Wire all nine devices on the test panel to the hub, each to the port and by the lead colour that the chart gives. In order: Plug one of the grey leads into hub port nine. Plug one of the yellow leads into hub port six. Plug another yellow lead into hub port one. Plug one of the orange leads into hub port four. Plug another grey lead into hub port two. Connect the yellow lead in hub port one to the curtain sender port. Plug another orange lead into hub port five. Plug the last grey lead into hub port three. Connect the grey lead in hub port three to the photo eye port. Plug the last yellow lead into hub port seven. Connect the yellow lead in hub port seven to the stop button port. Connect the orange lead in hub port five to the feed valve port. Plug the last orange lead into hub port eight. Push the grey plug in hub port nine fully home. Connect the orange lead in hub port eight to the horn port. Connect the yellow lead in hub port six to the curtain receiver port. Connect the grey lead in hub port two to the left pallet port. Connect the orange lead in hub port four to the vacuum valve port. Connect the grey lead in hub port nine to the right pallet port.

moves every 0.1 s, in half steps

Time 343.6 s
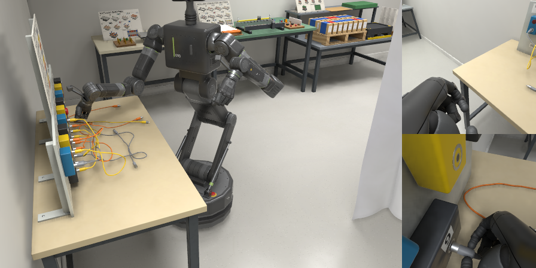C529 R327712667463583459465528589004t518532607i518560609m507544574r490540566l478539559e399683725 L509664613444583501504501600011t517472607i517434608m507457574r490459566l479460559e589669679

Rt500501498i501497498
Rt501509495i502492494m500500497r500500498l501500498
Rt501516492i502487491r500500497
Rt501515492i502486491m500500497l501500497
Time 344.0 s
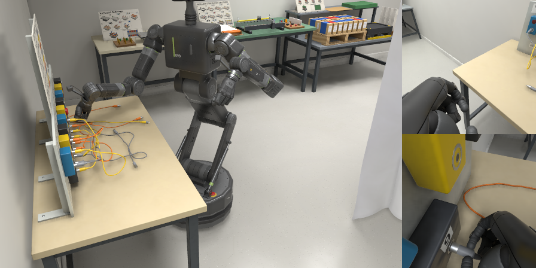C529 R327712667463583459465528589002t518533605i520558607m507544572r490540564l479539558e399683725 L509664613444583501504501600011t517472607i517434608m507457574r490459566l479460559e589669679

Rt501515493i501484490m500500497r500500497
Rm500500497r500500497l500500498
Rm500500497r500500497l500500498
Rm500500497r500500497l500500498
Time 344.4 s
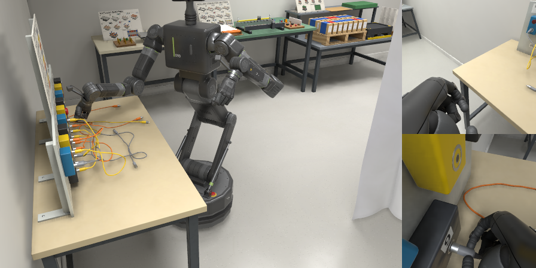C529 R327712667463583459465529589002t517534605i520558608m507544569r490540561l479539556e399683725 L509664613444583501504501600011t517472607i517434608m507457574r490459566l479460559e589669679

hold
Rm500500497r500501497l500501498
R497500500
R494500499
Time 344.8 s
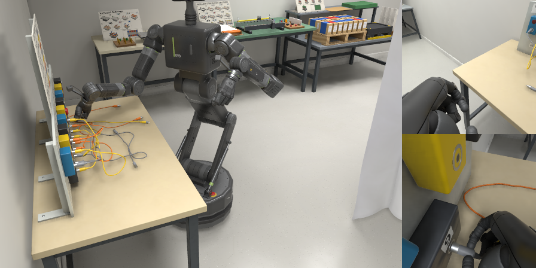C529 R327712667463583459465528589002t517534605i519558608m507544564r491541557l479540553e399683725 L509664613444583501504501600011t517472607i517434608m507457574r490459566l479460559e589669679

R493500498m500501498r499501499l500501498
R490498497
hold
R488500497t503514493r500501499
